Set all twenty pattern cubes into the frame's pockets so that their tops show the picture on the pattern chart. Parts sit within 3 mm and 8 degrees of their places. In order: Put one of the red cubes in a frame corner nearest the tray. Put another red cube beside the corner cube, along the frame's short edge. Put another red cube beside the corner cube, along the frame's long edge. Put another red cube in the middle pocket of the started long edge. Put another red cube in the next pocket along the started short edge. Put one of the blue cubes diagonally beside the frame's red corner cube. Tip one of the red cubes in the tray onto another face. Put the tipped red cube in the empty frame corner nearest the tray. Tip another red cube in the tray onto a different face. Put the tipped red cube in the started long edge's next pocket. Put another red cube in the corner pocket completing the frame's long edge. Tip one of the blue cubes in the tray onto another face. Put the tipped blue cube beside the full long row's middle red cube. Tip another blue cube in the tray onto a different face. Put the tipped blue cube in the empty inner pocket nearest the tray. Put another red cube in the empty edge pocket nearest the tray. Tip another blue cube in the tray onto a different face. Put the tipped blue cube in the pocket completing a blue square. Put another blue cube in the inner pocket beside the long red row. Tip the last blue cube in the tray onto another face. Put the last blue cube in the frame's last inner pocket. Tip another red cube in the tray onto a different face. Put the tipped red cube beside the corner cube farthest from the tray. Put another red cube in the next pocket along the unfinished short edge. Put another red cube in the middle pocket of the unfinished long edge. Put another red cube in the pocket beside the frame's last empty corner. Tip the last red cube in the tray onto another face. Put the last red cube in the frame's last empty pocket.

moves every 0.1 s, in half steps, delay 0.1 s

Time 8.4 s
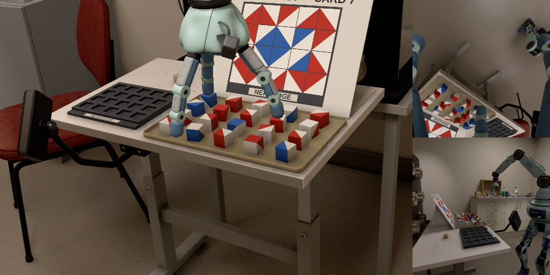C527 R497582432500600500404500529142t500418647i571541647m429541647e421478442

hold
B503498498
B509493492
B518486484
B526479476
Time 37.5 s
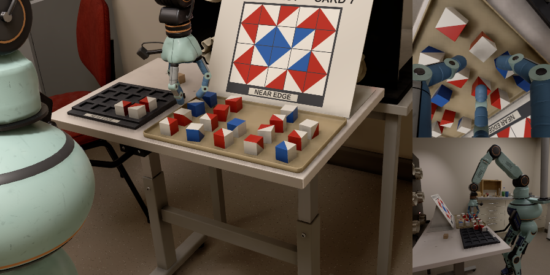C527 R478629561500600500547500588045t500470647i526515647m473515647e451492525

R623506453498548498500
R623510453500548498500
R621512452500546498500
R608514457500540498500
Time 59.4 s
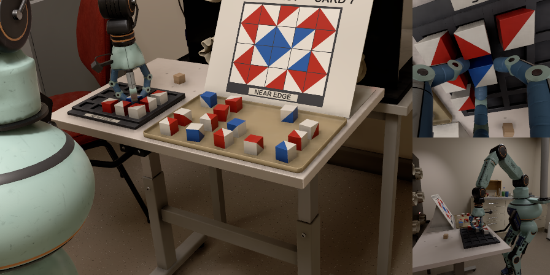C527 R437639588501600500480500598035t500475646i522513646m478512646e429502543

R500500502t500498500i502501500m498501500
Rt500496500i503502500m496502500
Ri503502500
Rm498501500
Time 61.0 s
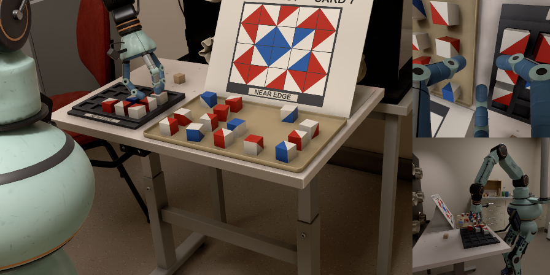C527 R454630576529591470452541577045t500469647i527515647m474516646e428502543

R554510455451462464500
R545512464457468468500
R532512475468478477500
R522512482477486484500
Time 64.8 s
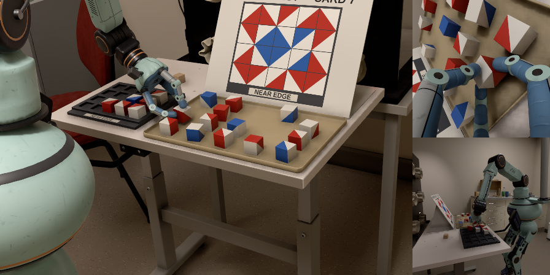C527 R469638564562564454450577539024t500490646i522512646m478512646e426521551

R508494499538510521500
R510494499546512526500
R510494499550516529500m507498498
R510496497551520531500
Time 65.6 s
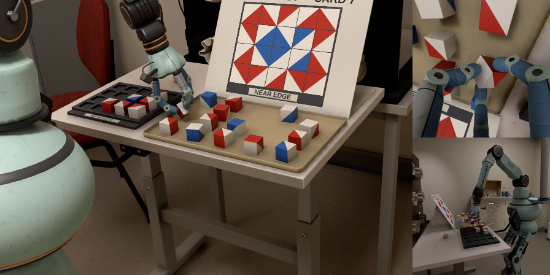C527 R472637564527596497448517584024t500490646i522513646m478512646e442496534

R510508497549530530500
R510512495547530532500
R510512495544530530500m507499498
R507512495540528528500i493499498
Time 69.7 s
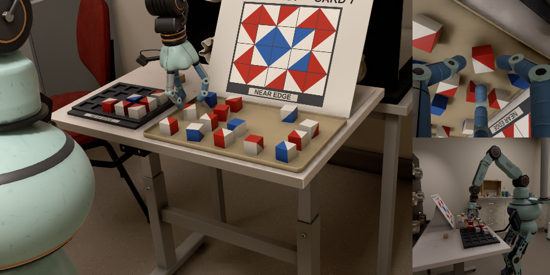C527 R474634568506600504559494580045t500470647i526516647m473515647e448495530

R500502502497512508500
R502502500
hold
hold
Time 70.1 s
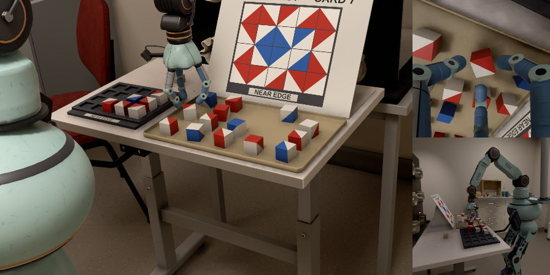C527 R474635569500600500568500574045t500470647i526516647m473515647e450498530

R500512500
R502526500500498500500
R502528500
R500524500
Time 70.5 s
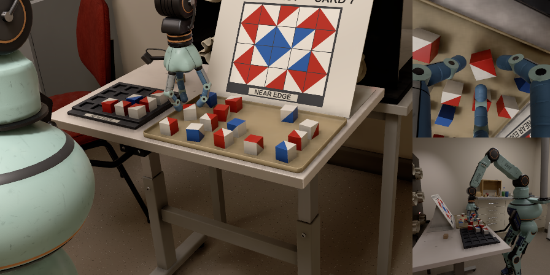C527 R474638569500600500567500574045t500470647i526516647m473515647e451500531

R500512500
hold
hold
Rt500505500i495497500m506497500
hold
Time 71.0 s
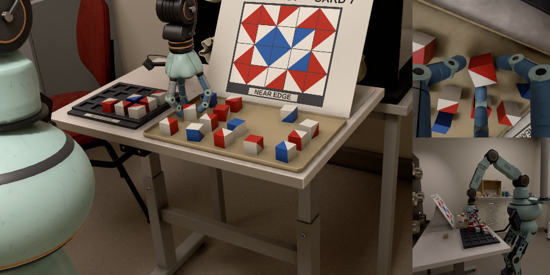C527 R474641569500600500567500574045t500470647i526516647m473515647e451502532

Rt500505500i495497500m506497500
Rt500505500i494497500m506497500
Rt500503499i495497498m505497498
Rt500505498i493496497m507496497
R500498500m507496496
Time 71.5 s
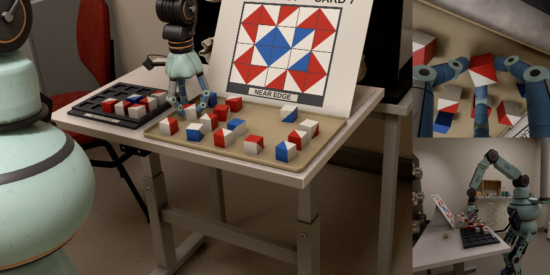C527 R474641569500600500567500574035t500474647i522513648m478513648e451502532

R500482500
R498466502500498498500
R495456514500488498500
R487454531498474500500
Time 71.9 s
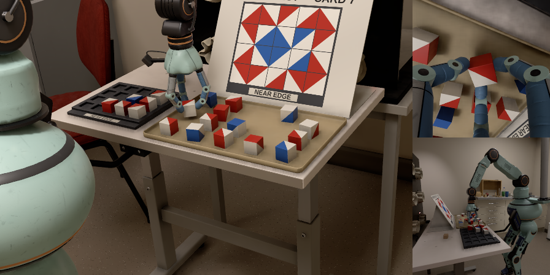C527 R474637569500600500567500575034t500474647i522513647m479512647e450499531

R477454552498456502500
R470462570500442500500
R464472585500430500500
R460484591500426500500
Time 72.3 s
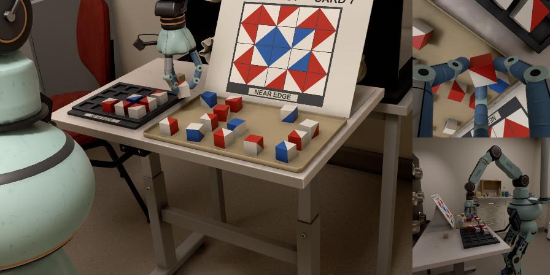C527 R469628579500600500541500591034t500474647i522513647m479512647e445496532

R462500585500432500500
R470512570500444500500i494496497m505496498
R480522548500460502500
R487526531502474502500
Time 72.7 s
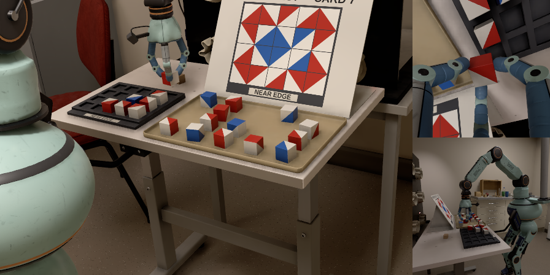C527 R461627597500600499492501600034t500474647i522513647m479512647e439503539

R495518516502488500500
hold
hold
hold
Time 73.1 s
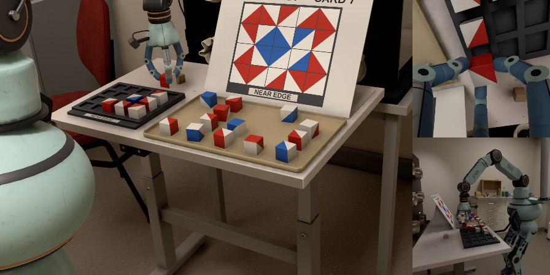C527 R460631601500600500480500598034t500474647i521513647m478512647e439507542

R500516500500498500500
R500530500500496500500
R500530500
R500524500
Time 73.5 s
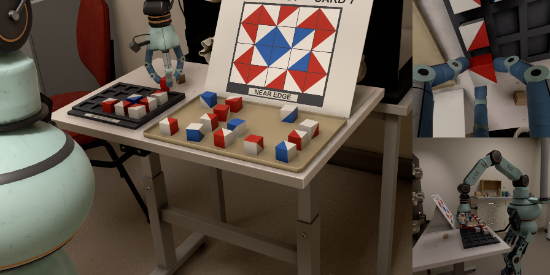C527 R460634601500600500479500598034t500474647i521513647m478512647e439510543

R500518500t500505498i495496498m506497498
R500514500
R500512500
R500510500
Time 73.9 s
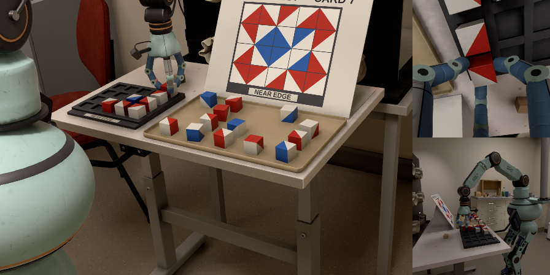C527 R460638601500600500478500598034t500474647i522512647m478512647e440512544

hold
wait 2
R500500500t500503499i498498499m503498499
R500500502t500500501i499500500m501500500
Rt500498500i502501500m498501500
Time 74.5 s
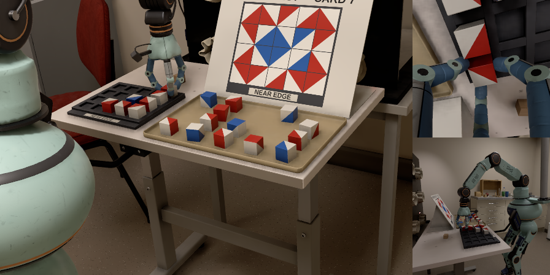C527 R460639601500600500478500598035t500474647i522513647m478512647e440513545

R500500502t500496500i503502500m496502500
Rt500496500i504502500m496502500
Rt500498500m496502500
hold
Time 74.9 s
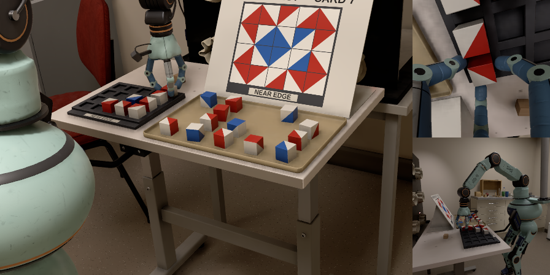C527 R460639602500600500478500598043t500470647i525515647m475514647e440514545

R500496500
R500478500m500501499
R502460498
R513462489496496498500
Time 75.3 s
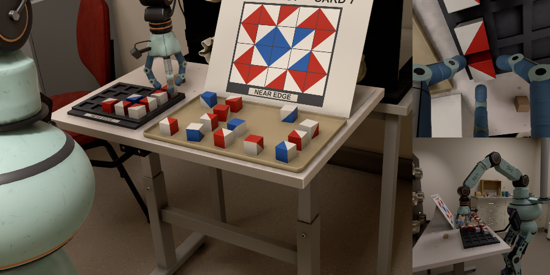C527 R460636602500600500478500598045t500470647i526515647m473515647e440512544

R528474476493492493500
R548484460489490489500
R565486446485486487500
R578488433479482484500
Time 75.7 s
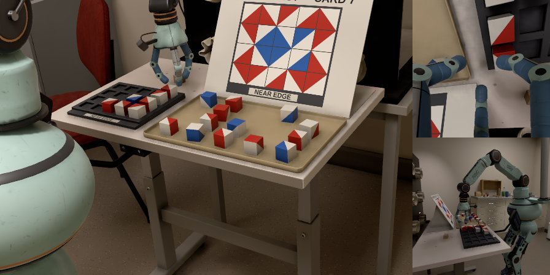C527 R468631595506600494472507596045t500470647i527515647m473516646e441507541

R589490428478482482500
R589492426476482480500
R589494426474480480500
R591496426474482482500
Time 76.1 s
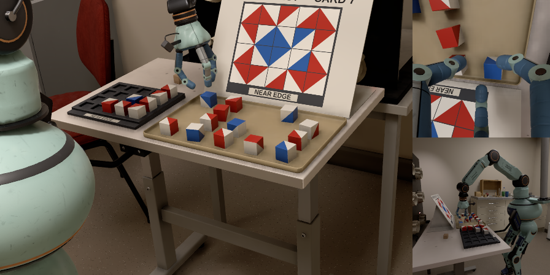C527 R487629579520596480462526588045t500470647i527515647m473516646e446506538

R593498424472482481500
R593500424472482481500
R591504426472482481500
R591506424469484483500
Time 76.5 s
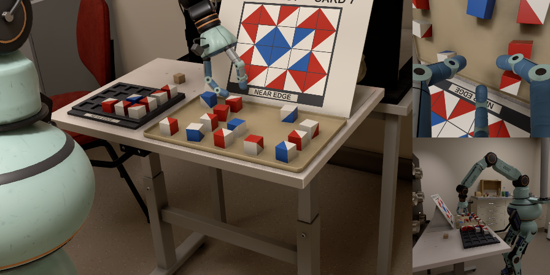C527 R507628563535587466455548575045t500470647i527515647m473516646e453508535

R591506424469484483500
R591510424469484483500
R589512426471484483500
R578514435473486488500
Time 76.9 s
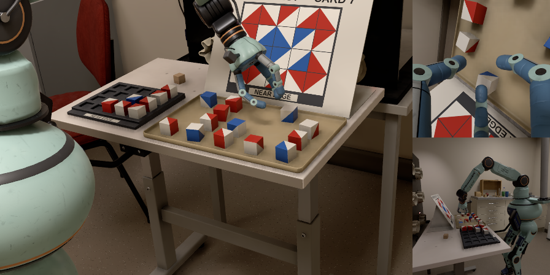C527 R527629546549573453453568557045t500470647i527515647m473516646e461514533

R567514444477490490500
R548514462485492491500
R530514475491494493500
R513510489
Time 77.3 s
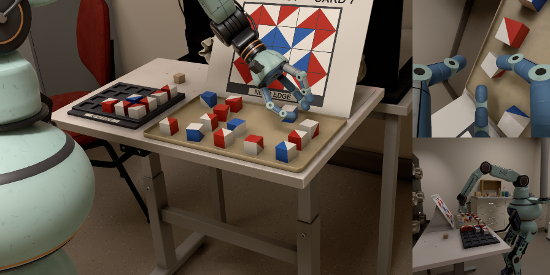C527 R540632535557563447454578543045t500470647i527515647m473516646e468522530

hold
R500502500498500500500
hold
hold
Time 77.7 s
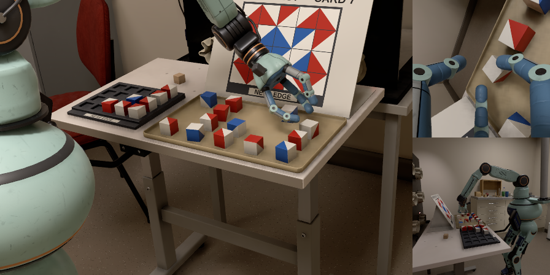C527 R541633534558562446455579541045t500470647i527515647m473516646e469524530

R500518498
R502538496
R507540495
R507532495
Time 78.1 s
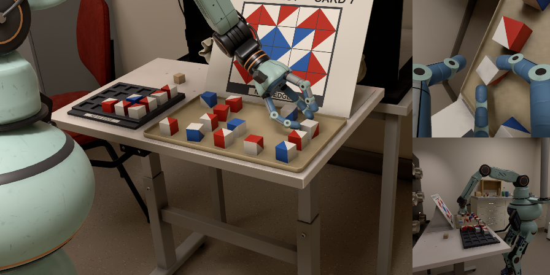C527 R542638534558561446455579541045t500470647i527515647m473516646e469527531

R502516498
R500506500
hold
hold
Rt500506499i494497499m503498500
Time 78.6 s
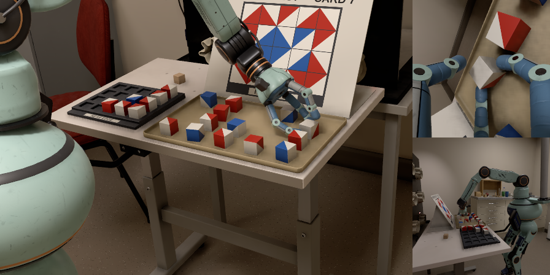C527 R542641533558561446455579541045t500470647i527515647m473516646e470531531

hold
Rt500506500m503498501
Rt500505500i496498500m503498500
Rt500505500i501500500m499500500
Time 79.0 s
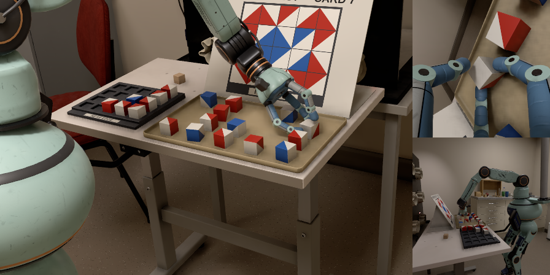C527 R542641533558561446455579541035t500476647i522513646m476514647e470531531

Rt500505500i501500500m499501500
Rt500505500
Rt500505500
Rt500505500
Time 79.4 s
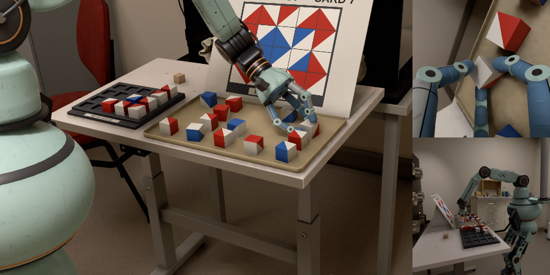C527 R542641533558561446455579541032t500482647i523513647m475514647e470531531

Rt500505500
Rt500505500
Rt500505500
Rt500501499i497499499m503499499
Rt500504498i493497498m507496498
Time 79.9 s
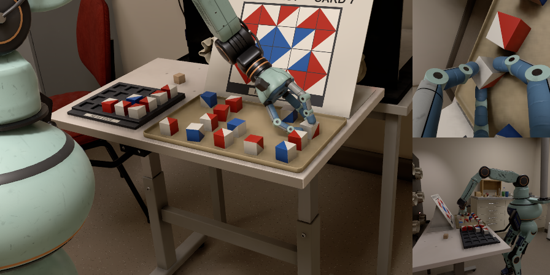C527 R542641533558561446455579541028t500488647i523513647m475514647e470531531

R500498500t500503497i494497498
R500488500t500504498
R500480500
R500480502502504504500i494498498
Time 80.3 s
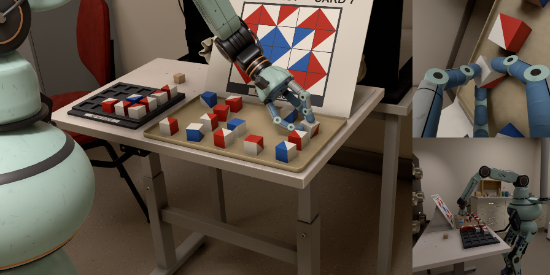C527 R542639533558561446455579541023t500491645i521511646m477512646e470530531

R502488502501510510500
R506492505504516518500
R505494507508520527500
R505496507513520533500
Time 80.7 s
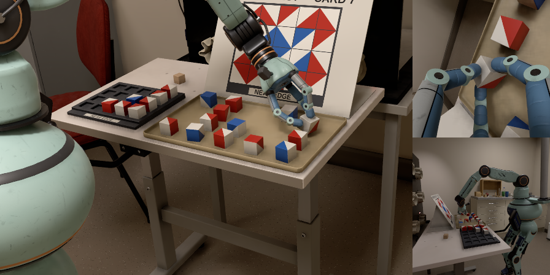C527 R542637534547568443451573547023t500491645i521511646m477512646e471529529

R505498507519520540500
R507498507526516544500
R507498507534514547500
R508500505540510546500
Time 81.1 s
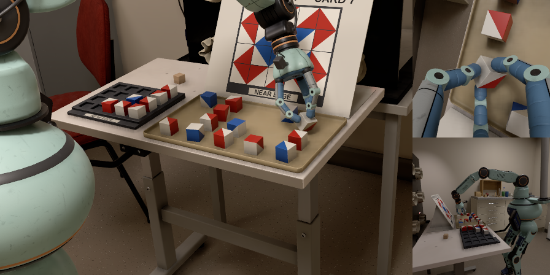C527 R543637536516586451440548564023t500491645i521511646m477512646e477531524

R508502503544506546500
R508504503548502544500
R506506503555500539500m506499498
R506508501559498535500
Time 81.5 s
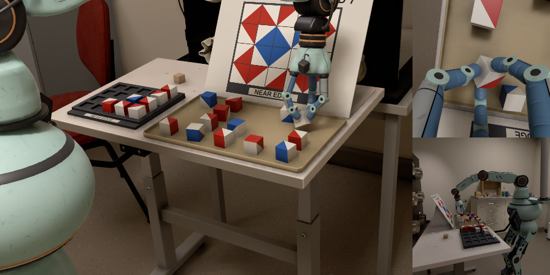C527 R543638538484597482434503575023t500491645i521511646m477512646e485534513

R506510501561496532500
R506512501558498523500
R504512498553500517500
R502510498539500512500
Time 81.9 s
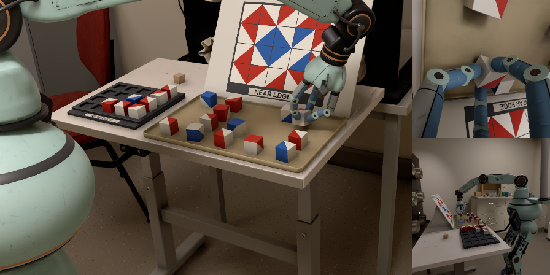C527 R544639540465591522436459565023t500491645i521511646m477513646e493541500

R500512498524500506500m505498498
R500516500512500503500
R498520500i494499498
R500514498
